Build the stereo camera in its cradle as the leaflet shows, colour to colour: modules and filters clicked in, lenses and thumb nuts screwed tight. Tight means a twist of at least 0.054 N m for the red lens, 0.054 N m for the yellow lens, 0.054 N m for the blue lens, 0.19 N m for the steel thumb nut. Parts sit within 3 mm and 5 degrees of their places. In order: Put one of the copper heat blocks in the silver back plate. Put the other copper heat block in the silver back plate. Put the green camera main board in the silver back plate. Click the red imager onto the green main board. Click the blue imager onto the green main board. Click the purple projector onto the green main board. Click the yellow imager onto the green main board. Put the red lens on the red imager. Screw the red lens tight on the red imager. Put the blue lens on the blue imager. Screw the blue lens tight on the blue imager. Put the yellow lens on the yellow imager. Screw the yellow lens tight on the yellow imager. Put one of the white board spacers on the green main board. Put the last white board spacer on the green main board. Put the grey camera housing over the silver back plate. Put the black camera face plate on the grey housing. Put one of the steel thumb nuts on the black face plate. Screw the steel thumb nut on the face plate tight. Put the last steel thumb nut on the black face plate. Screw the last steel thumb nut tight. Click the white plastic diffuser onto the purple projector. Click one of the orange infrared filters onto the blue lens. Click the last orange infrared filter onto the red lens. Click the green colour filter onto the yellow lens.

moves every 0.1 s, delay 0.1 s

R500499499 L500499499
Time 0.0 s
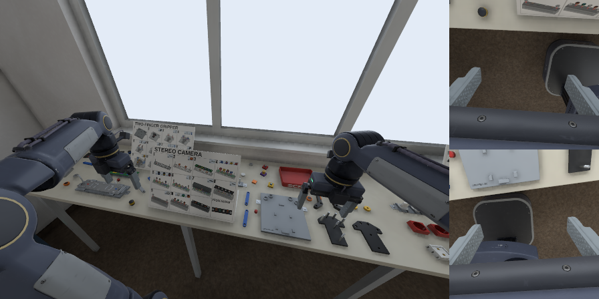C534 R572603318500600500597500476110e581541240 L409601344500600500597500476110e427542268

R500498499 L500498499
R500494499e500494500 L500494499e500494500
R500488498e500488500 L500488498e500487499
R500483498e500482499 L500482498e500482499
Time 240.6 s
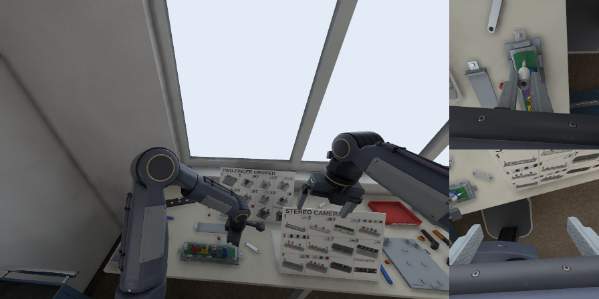C534 R572604318500600500597500476110e581541240 L511675329500600500466500406014e458560318

L494519500
L496516500
L498511500
L500508499
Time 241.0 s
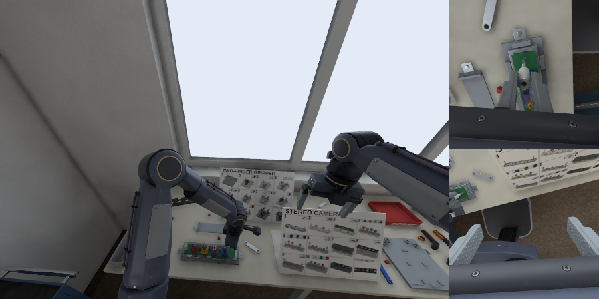C534 R572604318500600500597500476110e581541240 L509682329500600500466500406014e460563321

L499504499
hold
hold
L499508499
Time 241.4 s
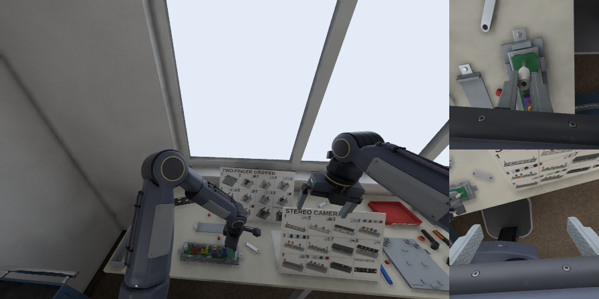C534 R572604318500600500597500476110e581541240 L509683329500600500466500406014e461564321

L500518499e508512510
L499524499
L499523499
L499518499
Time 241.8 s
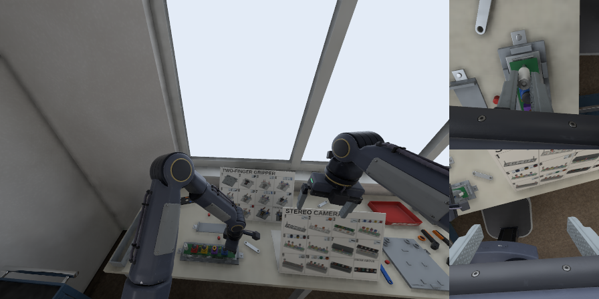C534 R572604318500600500597500476110e581541240 L509693329500600500466500406014e465569325

L499511499
L499505499
hold
hold
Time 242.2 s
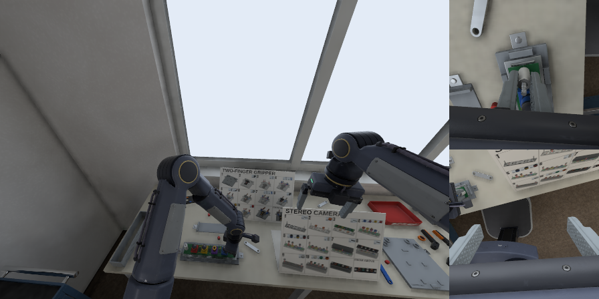C534 R572604318500600500597500476110e581541240 L509695329500600500466500406014e467571326

L499501499500500500514
L499501499500500500509
hold
hold
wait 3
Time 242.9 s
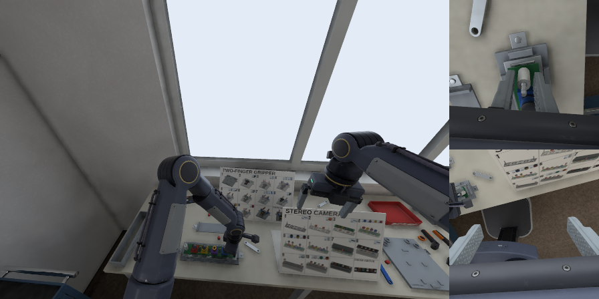C534 R572604318500600500597500476110e581541240 L509696329500600500466500406023e468571326

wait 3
L499487500500500500540
L499475500500500500540
L500471499500500500540
L498473499500499500536
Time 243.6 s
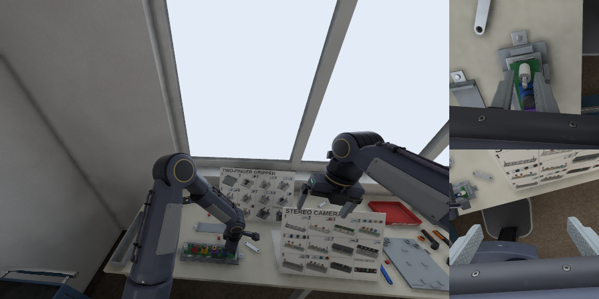C534 R572604318500600500597500476110e581541240 L509689329500600500466500406039e463566323

L490479500500496500500
L479484502500493500500
L464486505500488500500
L451486507500484500500
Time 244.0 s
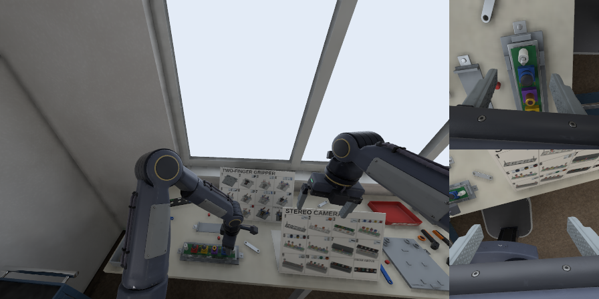C534 R572604318500600500597500476110e581541240 L503680330500600500473500404068e453560318

L445487508500481500500
L445490509500480500500
L444491510500479500500
L444492511500478500500
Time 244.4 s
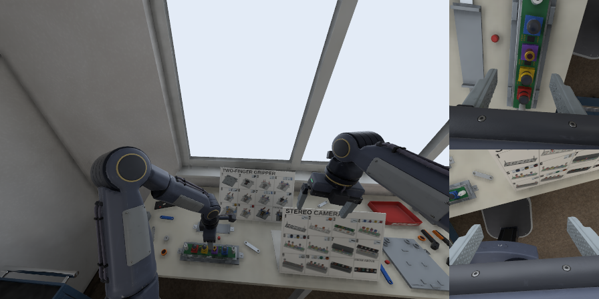C534 R572604318500600500597500476110e581541240 L480675334500600500502500400068e437554308

L443494512500477500500
L444495513500477501500
L444496513500477501500
L443497513500476500500
